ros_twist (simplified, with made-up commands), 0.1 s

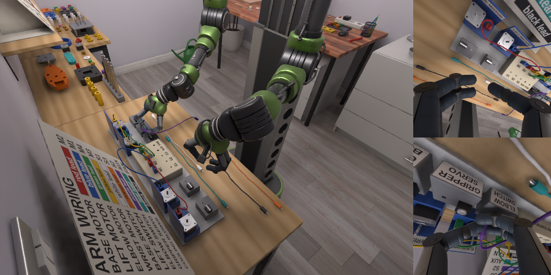R 497 -92 852, 62 22 -76, -54 81 -21, 0, tips 0 -6 127, 12 -1 127, -12 12 131. L 463 258 979, 7 -16 -98, 48 -86 18, 17, tips 0 18 130, 12 -17 130, -12 -16 130. Base. Camera 722 606 1502, -43 -57 -70, -81 59 2

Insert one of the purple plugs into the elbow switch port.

right_twist: {linear: {x: 0.000, y: 0.000, z: 0.000}, angular: {x: 0.00, y: 0.00, z: 0.00}}
right_gripper: {position: 0.001}
right_thumb: {thumb_x: 0.000, thumb_y: 0.000, thumb_z: 0.000}
right_index: {index_x: 0.000, index_y: 0.000, index_z: 0.000}
right_middle: {middle_x: 0.000, middle_y: 0.000, middle_z: 0.000}
left_twist: {linear: {x: 0.000, y: 0.000, z: 0.000}, angular: {x: 0.00, y: 0.00, z: 0.00}}
left_gripper: {position: 0.018}
left_thumb: {thumb_x: 0.000, thumb_y: 0.000, thumb_z: 0.000}
left_index: {index_x: 0.000, index_y: 0.000, index_z: 0.000}
left_middle: {middle_x: 0.000, middle_y: 0.000, middle_z: 0.000}
cmd_vel: {linear: {x: 0.000, y: 0.000}, angular: {z: 0.00}}
